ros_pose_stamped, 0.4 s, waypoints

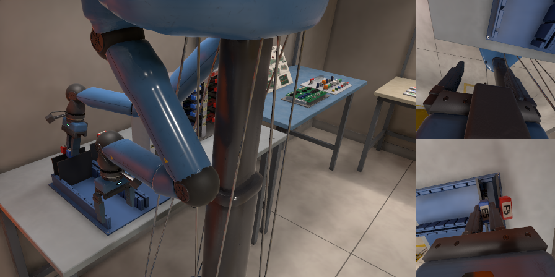R 535 132 139, 0 21 -98, 100 -1 0, 20. L 151 216 124, 0 0 -100, 0 -100 0, 94. Base. Camera -558 673 792, 56 -69 -45, -76 -65 5
right_pose: {position: {x: 0.5352, y: 0.1322, z: 0.1391}, orientation: {x: -0.707, y: -0.699, z: -0.074, w: 0.076}}
right_gripper: {position: 0.0196}
left_pose: {position: {x: 0.1507, y: 0.2156, z: 0.1242}, orientation: {x: -1.000, y: -0.001, z: 0.001, w: 0.001}}
left_gripper: {position: 0.0940}
base: {forward: 0.0000, left: 0.0000, turn_left: 0.000}

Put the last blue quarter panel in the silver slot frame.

right_pose: {position: {x: 0.5297, y: 0.1245, z: 0.2105}, orientation: {x: -0.706, y: -0.699, z: -0.085, w: 0.077}}
right_gripper: {position: 0.0000}
left_pose: {position: {x: 0.1508, y: 0.2159, z: 0.1240}, orientation: {x: -1.000, y: -0.001, z: 0.001, w: 0.001}}
base: {forward: 0.0001, left: -0.0001, turn_left: 0.000}
